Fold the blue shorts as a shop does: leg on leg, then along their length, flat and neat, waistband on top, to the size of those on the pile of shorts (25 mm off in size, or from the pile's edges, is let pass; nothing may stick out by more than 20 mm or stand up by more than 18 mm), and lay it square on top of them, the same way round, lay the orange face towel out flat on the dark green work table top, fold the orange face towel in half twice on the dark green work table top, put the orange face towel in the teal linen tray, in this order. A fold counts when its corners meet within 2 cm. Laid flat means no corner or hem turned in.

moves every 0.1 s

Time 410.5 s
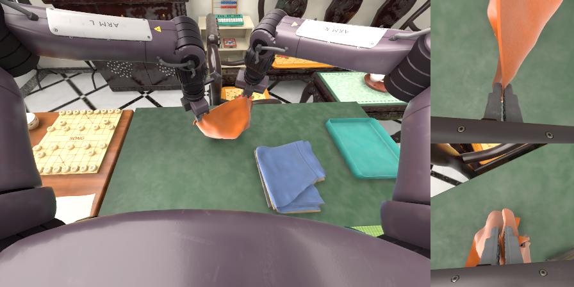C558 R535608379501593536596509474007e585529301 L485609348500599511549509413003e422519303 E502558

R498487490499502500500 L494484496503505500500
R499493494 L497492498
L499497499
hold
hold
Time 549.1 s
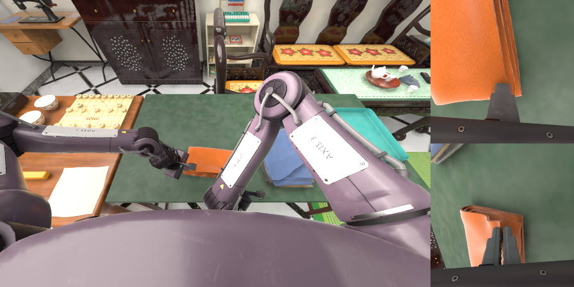C558 R521655309505573568494568427003e537551307 L468660316519596520464526410000e390557289 E502558

R501500495498500500500
R500501494497500500500
R500501494497500500500e510500503
R500501494497500501500
R500501493e513504503
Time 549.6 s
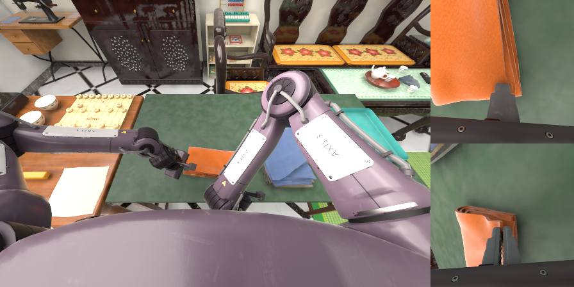C558 R521656306505577564494564423003e541551308 L468660316519596520464526410000e390557289 E502558

R500500495498500500500 Le500502500
R501501496
hold
hold
hold
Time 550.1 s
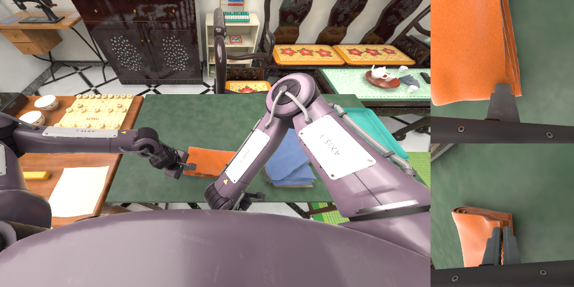C558 R521656305505578562494562422003e544553309 L468660316519596520464526410000e390558289 E502558

hold
R501501499
R501502499
R500503499
R500503499
R501502499
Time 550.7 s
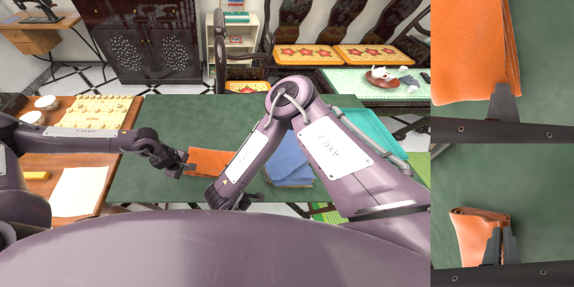C558 R520657305505578562494562422003e543554309 L468660316519596520464526410000e390558289 E502558

R501501499500500501514
R501501499500500501506
hold
hold
hold
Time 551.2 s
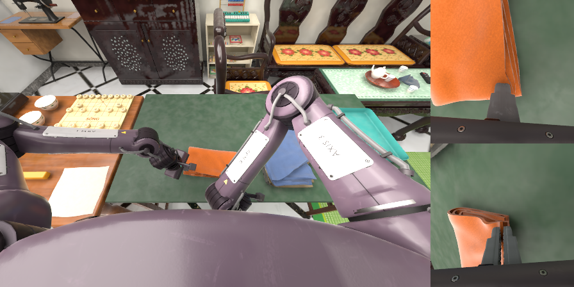C558 R520658305505578562494562422008e544554309 L468660316519596520464526410000e390558289 E502558

hold
R501499499500500500497
hold
R501500499500500500511
hold
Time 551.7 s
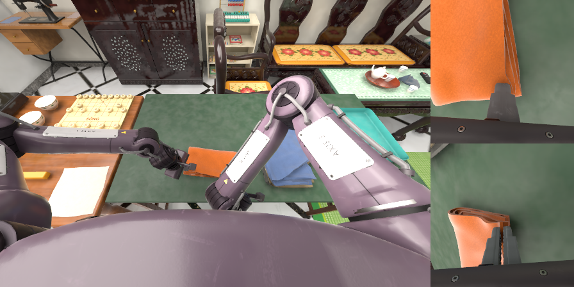C558 R521658305505578562494562422003e544554309 L468660316519596520464526410000e390558289 E502558

hold
hold
hold
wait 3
R500499498
R500497498499500500500 L501499499
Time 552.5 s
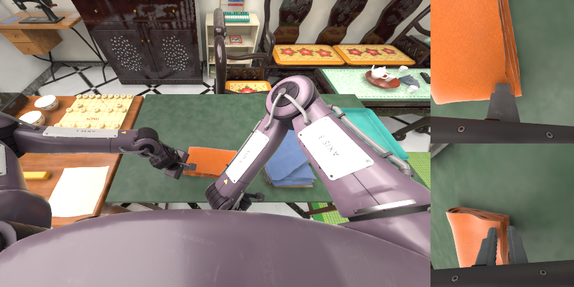C558 R521658305505578562494562422014e544554309 L468660316519596520464526410000e390558289 E502558

R500496497498500500500 L501498500
R501494497497500500500 L501496500
R501493496496500500500e510488502 L501495500
R501493496496500501500 L501495500
R501492497496500501500 L501494500
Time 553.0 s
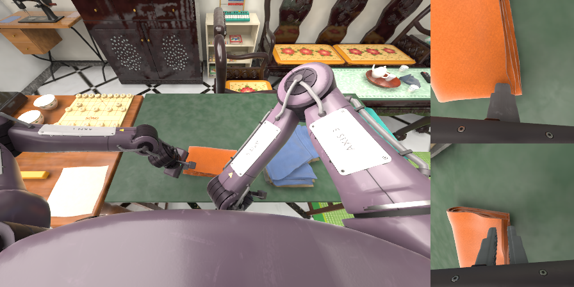C558 R521654304504582557493557418014e548549310 L468657316519596520464526410000e390557289 E502558

R501491499495500500500 L502492500
R501490501494500500504 L502490501499498501514
R501489503492500501500 L503486502498496502509e508491509
R501488504490500501507 L504483503497495504515
R501486505488500501500 L504482503497494504500
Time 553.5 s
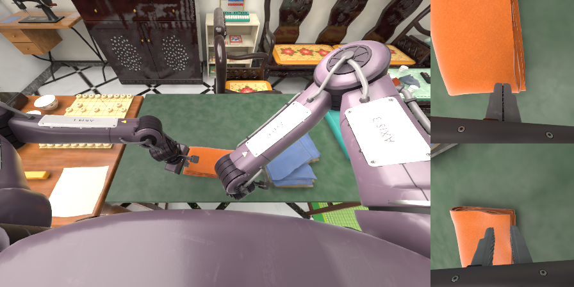C558 R521648305504590543493543410021e562540309 L470651318515597518469521407007e392553292 E502558

R500486506488500501500 L503481503497493504522
R500486506489500501500 L504479502496494504500
R500486506489500501504e526485491 L505480502496494504506
R500488505491500501500 L504484502498495504500
R501491503493500501500 L502488502498497503500
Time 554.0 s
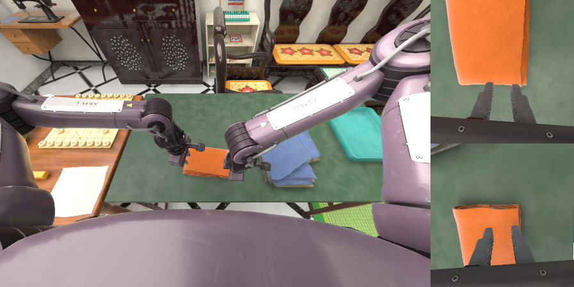C558 R520641309502597525493525403025e576531305 L471640319506599513478514404025e398548297 E502558

L500493501499498501500
R500499500
hold
hold
R501500504498500500505 L502500502499500500505e505497504
